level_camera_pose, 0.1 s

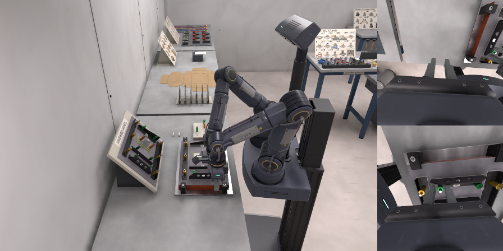R 96 1027 1160, 0 100 0, -100 0 2, 24. L 93 892 919, 0 100 0, 2 0 100, 22. Base. Camera 1966, -2 54 84, 100 3 0
R524757540500600500400500502024 L523723480500600500502500600022 B500500500

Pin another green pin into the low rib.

R524755540
